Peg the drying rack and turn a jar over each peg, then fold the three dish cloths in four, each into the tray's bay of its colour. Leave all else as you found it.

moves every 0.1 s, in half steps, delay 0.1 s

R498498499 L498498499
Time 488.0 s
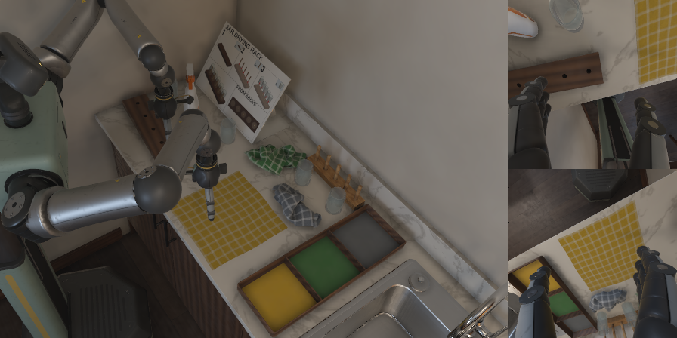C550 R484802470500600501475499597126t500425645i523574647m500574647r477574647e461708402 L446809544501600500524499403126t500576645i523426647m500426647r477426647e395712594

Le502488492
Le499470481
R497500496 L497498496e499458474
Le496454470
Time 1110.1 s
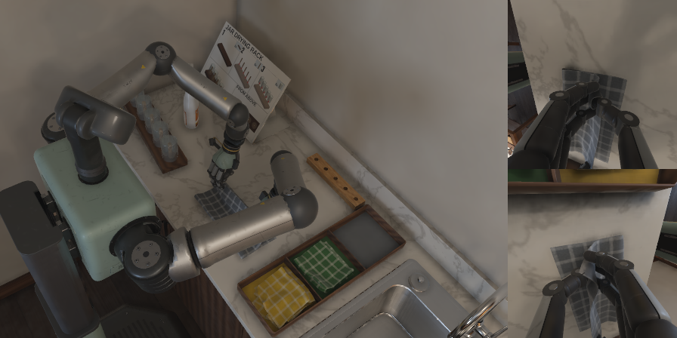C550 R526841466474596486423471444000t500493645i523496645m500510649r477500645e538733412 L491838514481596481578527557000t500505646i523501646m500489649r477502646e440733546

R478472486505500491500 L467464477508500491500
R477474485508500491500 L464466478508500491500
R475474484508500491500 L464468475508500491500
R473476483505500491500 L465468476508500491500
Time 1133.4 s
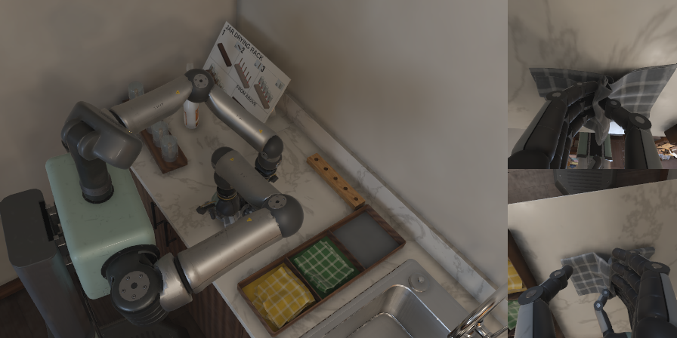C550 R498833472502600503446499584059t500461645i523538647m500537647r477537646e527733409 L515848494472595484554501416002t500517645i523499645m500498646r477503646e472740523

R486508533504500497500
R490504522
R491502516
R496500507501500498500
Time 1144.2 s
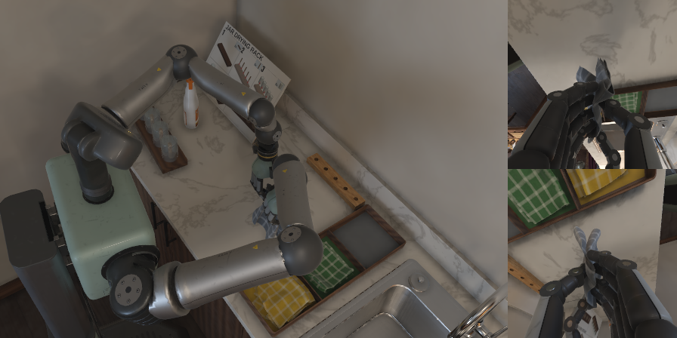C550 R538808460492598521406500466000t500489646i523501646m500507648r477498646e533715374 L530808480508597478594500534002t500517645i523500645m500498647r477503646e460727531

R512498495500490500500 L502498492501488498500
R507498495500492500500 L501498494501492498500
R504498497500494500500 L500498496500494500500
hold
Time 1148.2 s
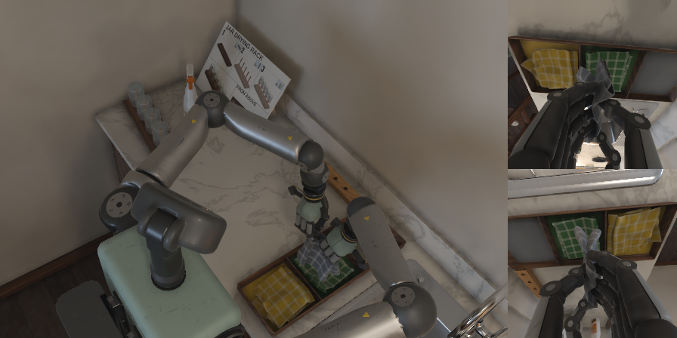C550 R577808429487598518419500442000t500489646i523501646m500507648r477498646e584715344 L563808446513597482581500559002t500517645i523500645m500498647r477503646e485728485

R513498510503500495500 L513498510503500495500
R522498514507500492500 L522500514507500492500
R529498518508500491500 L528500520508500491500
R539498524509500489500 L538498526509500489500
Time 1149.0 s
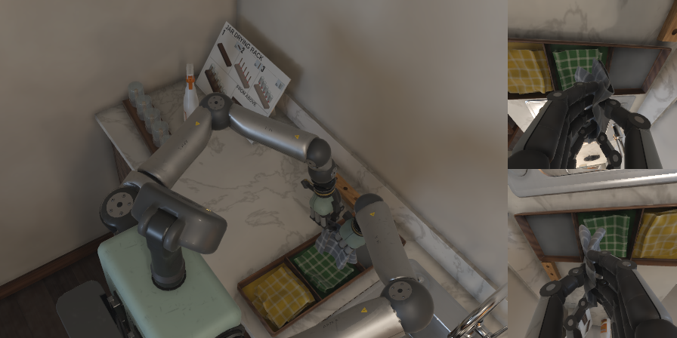C550 R591808439501596528420518443000t500489646i523501646m500507648r477498646e583716346 L578808456527596492580482557002t500517645i523500645m500498647r477503646e488728484

R546498533512500484500 L546498533511498485500
R546498533512500484500e496506519 L548498534511498485500
R547498531512500484500e495506520 L547500531512500484500
R548498534513500482500 L546502533513500482500
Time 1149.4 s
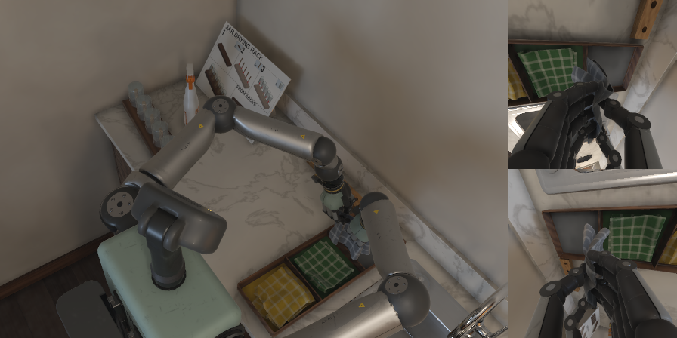C550 R602808447512593535423531444000t500489646i523501646m500507648r477498646e583717350 L589808464537593500577469556002t500517645i523500645m500498647r477503646e490729482

R546500533512500484500 L546502533513500482500
R545500534512500484500 L548502534513500482500
R546502533514500483500 L549502532513500482500e518510489
R544502532514500483500 L547502531512500484500
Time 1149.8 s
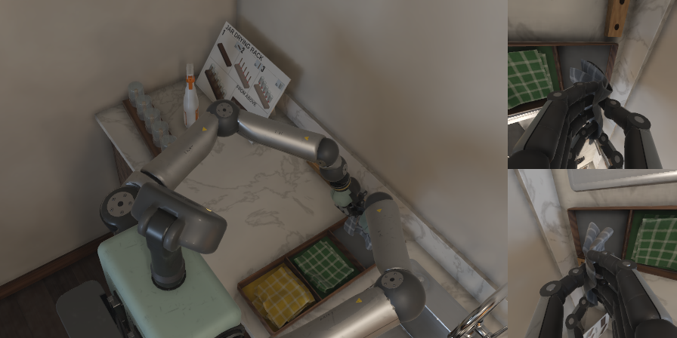C550 R613808455523587543428545447000t500489646i523501646m500507648r477498645e582720353 L600809472549587508572454552002t500517645i523500645m500498647r477503646e492731481

R547502531513500482500 L547502531513500482500
R546502533513500482500 L544504532513500482500
R544502536514500483500 L546506533513500482500
R543504533514500483500e506544517 L546504533513500482500
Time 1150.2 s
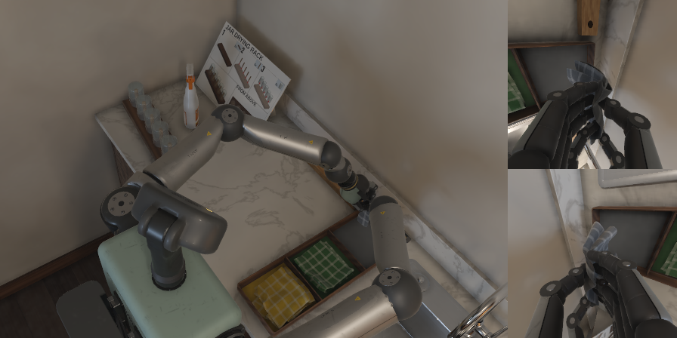C550 R624809463534579551435559452000t500489646i523501646m500507648r477497645e583724356 L611810480559579516566441547002t500517645i523500645m500498647r477503646e495734480

R546506533514500483500 L548508534513500482500
R546508533513500485500 L549508532513500482500
R545508534512500484500 L546508528513500482500
R543508533513500482500 L544510532513500482500
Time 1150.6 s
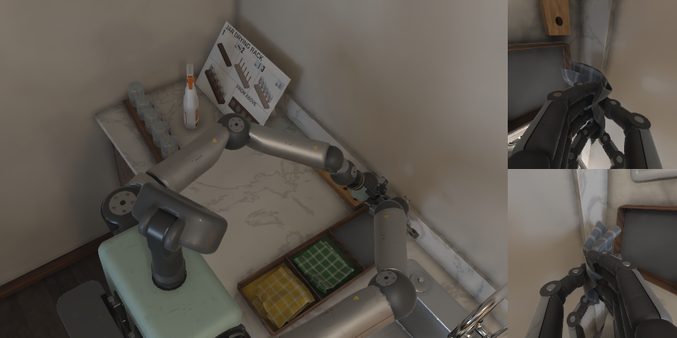C550 R636811472544568558444572459000t500489646i523501646m500507648r477497645e583734361 L623812489570568524556428540002t500517645i523500645m500498647r477503646e500741477

R540510531514500483500e500560525 L542514531510500483500
R534518526511500485500e496562523 L536518525508500486500
R527526517508500491500 L526526515507500488500
R513528510506500494500 L512530507
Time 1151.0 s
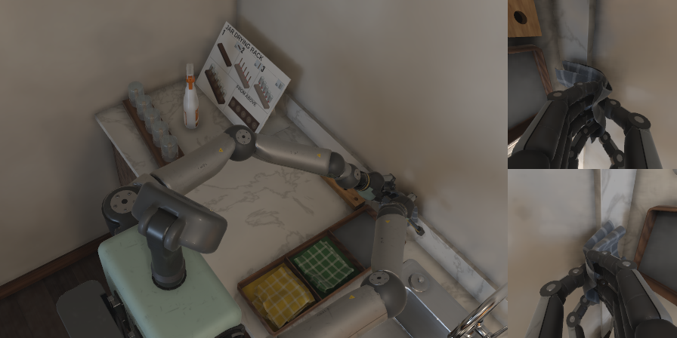C550 R644815477550560563451579464000t500489646i523501646m500507648r477497645e582743364 L631816494575560528550421536002t500517645i523500645m500498647r477503646e503747474

R502528501 L502528501502500497500
R496520495 L497518498
R496512495 L495514497
R497506498
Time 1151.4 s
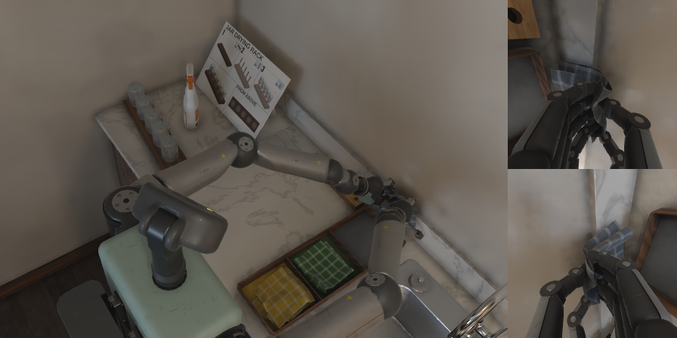C550 R645821478551558564452581465000t500489646i523501646m500507648r477497645e582748366 L632821495577557528547419535002t500517645i523500645m500498647r477503646e504753473

L497502498
hold
hold
hold
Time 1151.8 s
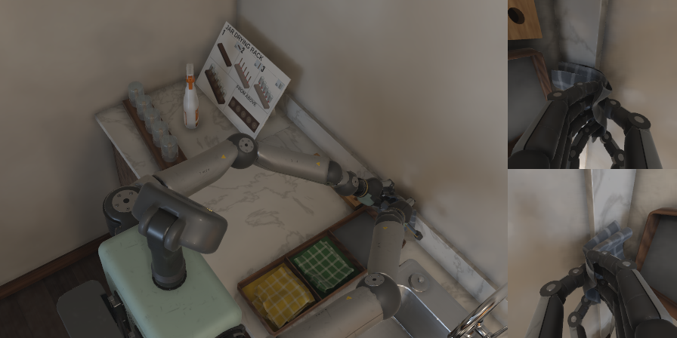C550 R645821478551558564452581466000t500489646i523501646m500507648r477497645e582749367 L632822495577557528547419535002t500517645i523500645m500498647r477503646e504753473

hold
R497496496 L496496500
R496496495 L494496499
hold
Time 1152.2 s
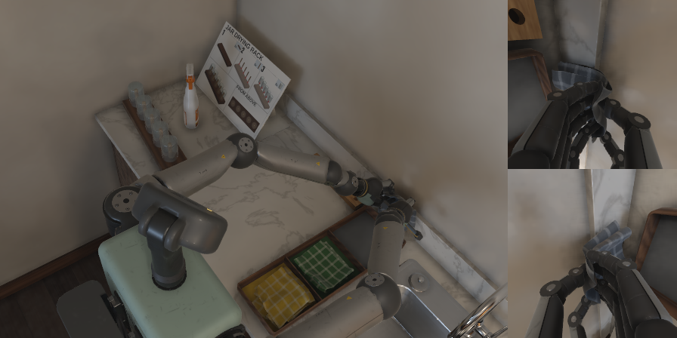C550 R645821478551558564452581465000t500489646i523501646m500507648r477497645e582749366 L632822495577557529547419535002t500517645i523500645m500498647r477503646e504753473

L497496498
hold
hold
hold
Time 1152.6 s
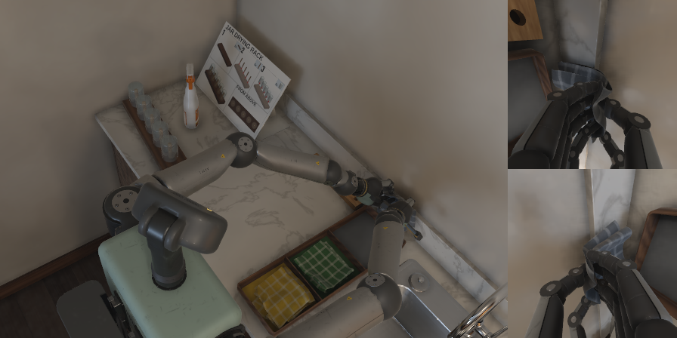C550 R645821478551558564452581466000t500489646i523501646m500507648r477497645e582749366 L632822495577557529547419535002t500517645i523500645m500498647r477503646e504753473

hold
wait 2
R497502496 L497502498
R496508495 L494508494499500502500
R491514492499500502500 L491514492
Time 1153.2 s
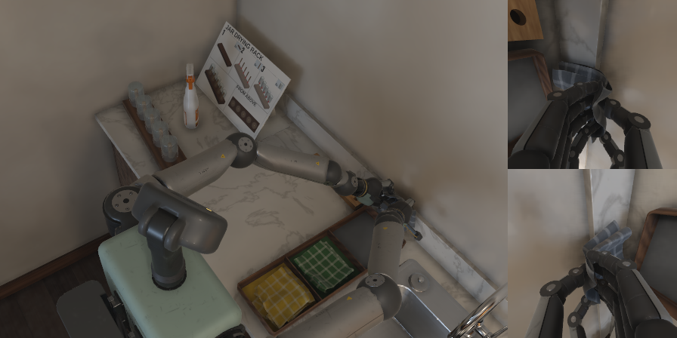C550 R645822478551558564452581465000t500489646i523501646m500507648r477497645e582749366 L632823495577557528548419535002t500517645i523500645m500498647r477503646e504753473

R486516488498500503500 L487516490498500503500
R481518485497500505500 L480518486497500505500
R474518481497500505500 L472518480497500505500
R471514479494500506500 L469514478496500507500e494494506
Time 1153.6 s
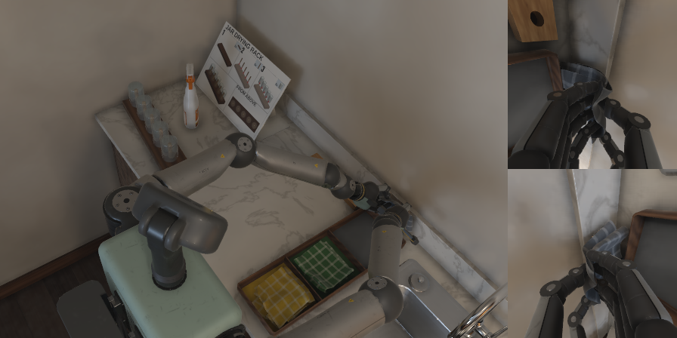C550 R641827475549561562449578464000t500489646i523501646m500507648r477497645e583750364 L628828492575561527550422536002t500517645i523500645m500498647r477503646e503754475

R472510477493500508500 L469510478493500508500e497490505
R470510476495500509500 L469510478493500508500
R469512478495500509500 L471512479495500509500
R472510480493500508500 L471510482495500509500
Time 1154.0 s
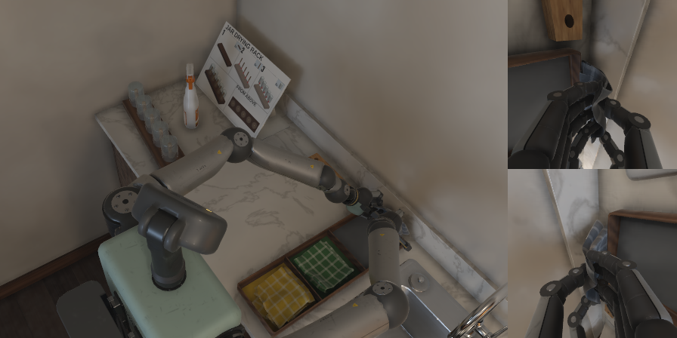C550 R636829471546565560445574461000t500489646i523501646m500507648r477497645e585748361 L622830488572565525554426539002t500517645i523500645m500498647r477503646e501752477

R471512479493500508500 L470512481495500509500
R469514478493500508500e499492497 L468512480492500509500
R470514476492500509500 L469512478492500509500
R471512479492500509500 L471512479494500510500i500501500
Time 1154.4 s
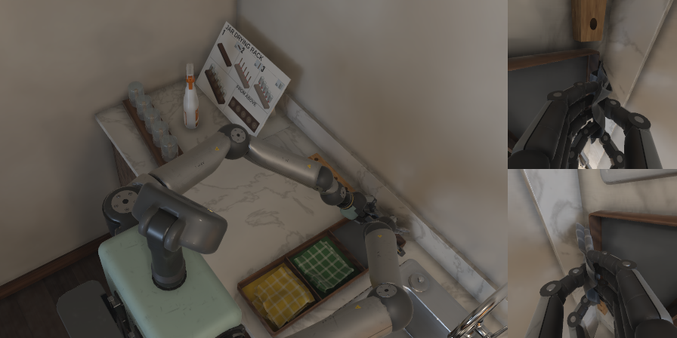C550 R629833467542571557441569457000t500489646i523501646m500507648r477497645e586746359 L616833484567571521559432543002t500517645i523500645m500498647r477503646e499751479

R472514480494500510500 L471514479494500510500
R472516480494498510500 L472514480492500509500
R473516478492500509500 L471516479492500509500
R472516480491500511500 L471516482494500510500
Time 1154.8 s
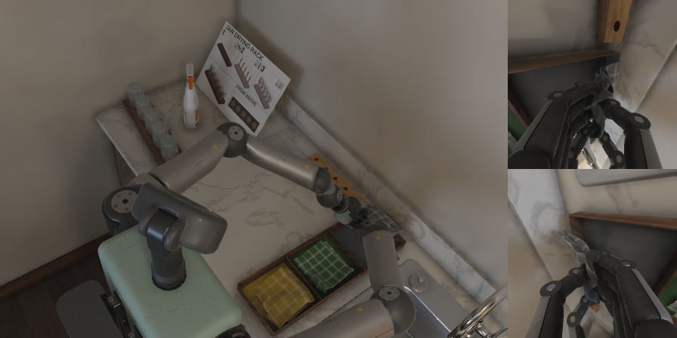C550 R624836462536577553436562454000t500489646i523501646m500507648r477497645e587745357 L610837479562577518564438546002t500517645i523500645m500498647r477503646e497750480

R472516480491500511500 L471516482494500510500
R476516482492500509500 L473514483492500509500
R479512484493500508500 L478512486493500508500
R483510486496500507500 L482510487496500507500
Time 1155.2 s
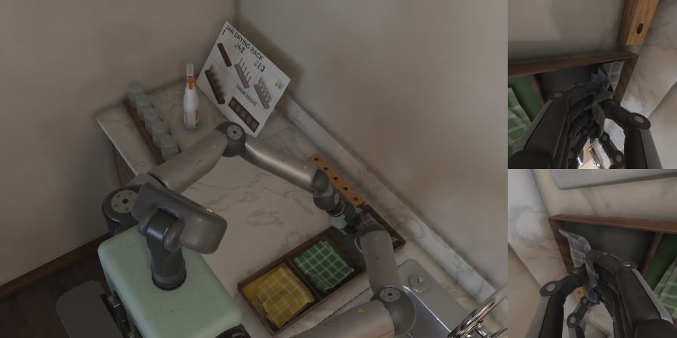C550 R618840458530582548432554451000t500489646i523501646m500507648r477497645e587746357 L605841475556582513568445549002t500517645i523501645m500498647r477503646e497751481

R485508489497500505500 L484508488496500507500
R489506491496500503500 L487506490497500505500
R491502492498500503500 L491504492498500503500
R493500496499500502500
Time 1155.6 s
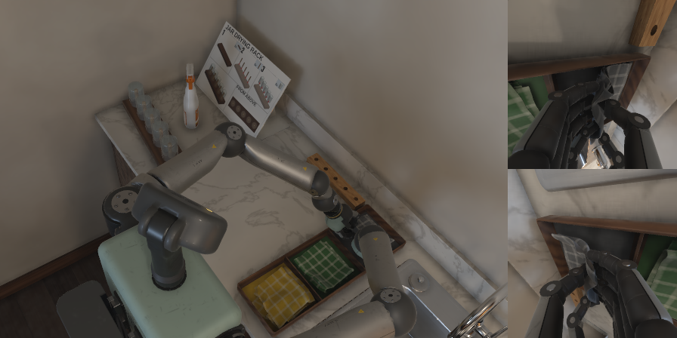C550 R615842456527584546430550449000t500489646i523501646m500507648r477497645e587746356 L602843473552584511570450551002t500517645i523501645m500498647r477503646e496751481

hold
R498498499
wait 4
R498498499
hold
hold
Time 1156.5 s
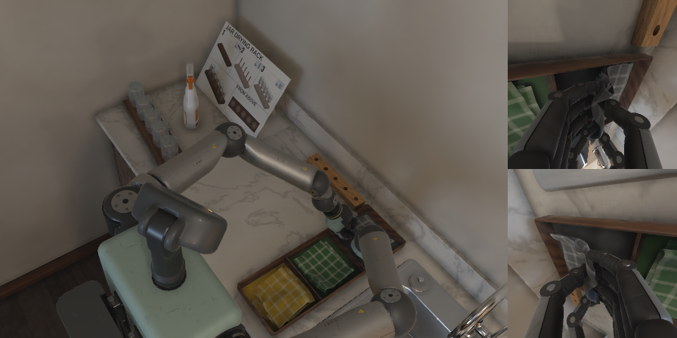C550 R615842456527585546430550449000t500489646i523501646m500507648r477497645e587746356 L602843473552585511570450551002t500516645i523501645m500498647r477503646e497751481

hold
Rt500507496i500500499m500493497r500501500 L497496498t500495498i500498500m500504498r500499500
Rt500499498i500508500m500502498r500511501 Lt500500499i500490501m500495499r500489501
R497496498t500490499i500514500m500511498r500516501 L497494496t500505500i500485501m500484500r500484501
R495494497t500488500i500514500m500513498r500521501 L497494496t500507501i500480502m500486499r500479501
Rt500488501i500515501m500514500 L499494497t500507501m500485500r500482501
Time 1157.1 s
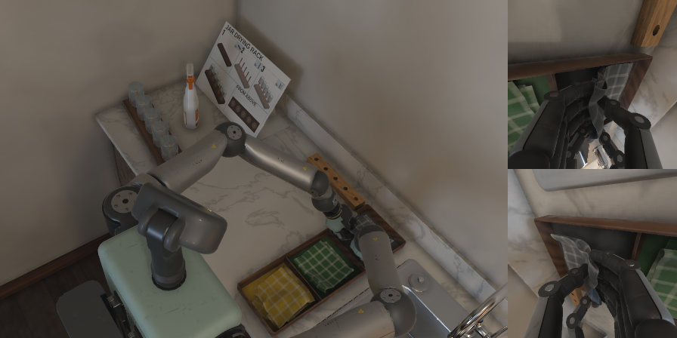C550 R615842456527585546430550449004t500488644i523507646m500509647r477504646e587746356 L602843473552585511570450551006t500517644i523493646m500493647r477496646e496751481

R496496495t500493500m500508500r500512501 L498494499
R495496497 L497494496i500496500r500494500
R495496497i500503500 L497494496
R493496496 L493494496
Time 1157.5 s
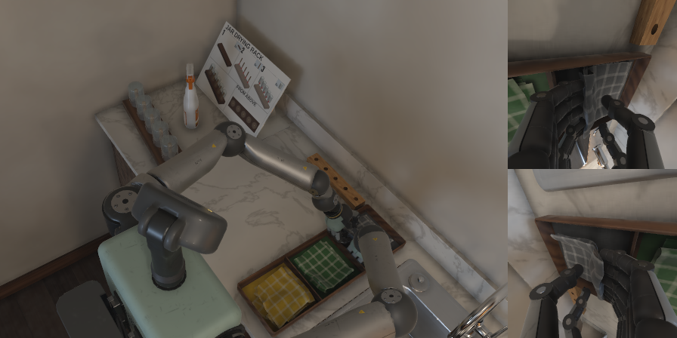C550 R614842456527585546430550449027t500477645i523521647m500522647r477521647e587746356 L602842473552585511570450551027t500523645i523479647m500479647r477479647e496750481

R491494492 L490494494
R485494489 L485494489
R482494487 L483492486
R481492485 L482490487
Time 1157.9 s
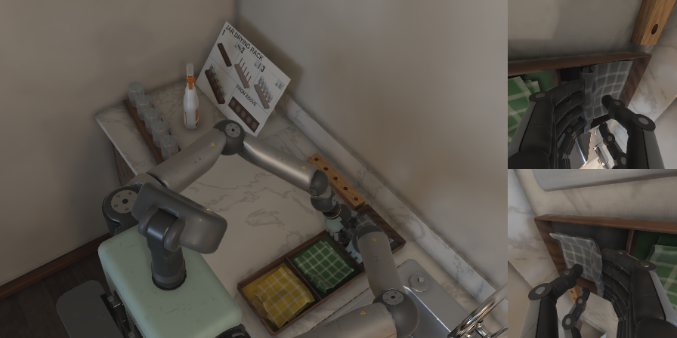C550 R612841455527585546430550449028t500476645i523522647m500522646r477522647e588744354 L599841471552585511570450551028t500524645i523478647m500478647r477478647e495749482

R481488485 L481488489
R483488486 L482488487
R484486488 L485486487
R485484489 L485484489
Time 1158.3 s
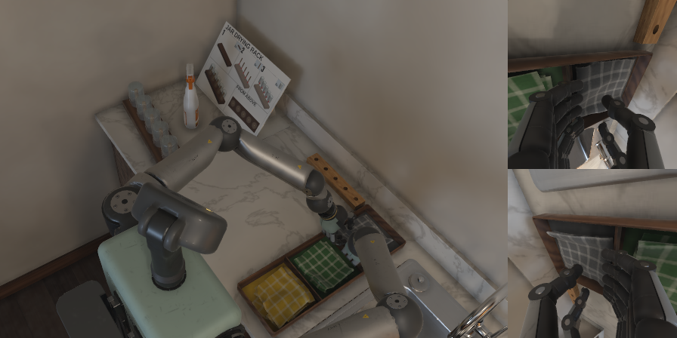C550 R609839452527585546430550449028t500476645i523522647m500522646r477522647e589743352 L596839469552585511570450551028t500524645i523478647m500478647r477478647e493748483

R487482490 L487482490
R489480491 L489480491
R489480491 L490480494
R492478493e498486499 L491478495
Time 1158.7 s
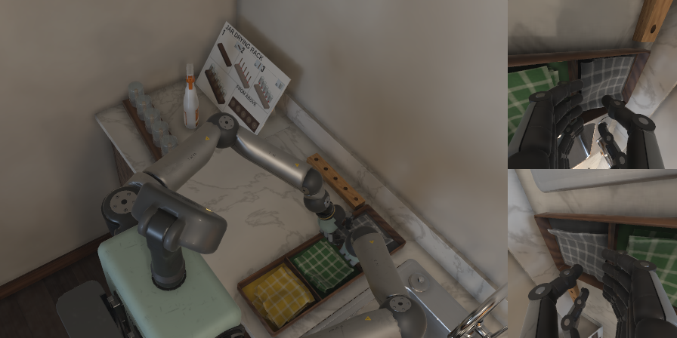C550 R606835450527585546430550449028t500476645i523522647m500522646r477522647e589740349 L594835467552585511570450551028t500524645i523478647m500478647r477478647e491745485

R494478494e497484501 L493478496
R495476497 L495478497
R495476497 L495478497
R493480496 L496480495
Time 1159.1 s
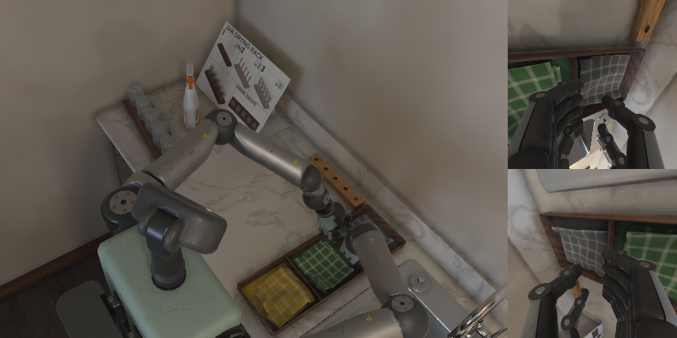C550 R605831449527585546430550449028t500476645i523522647m500522646r477522647e589737348 L593831466552585511570450551028t500524645i523478647m500478647r477478647e490743485

R496484495 L496482495e502488497
R497486496 L497486498e502488497
R497490498 L497490498
hold
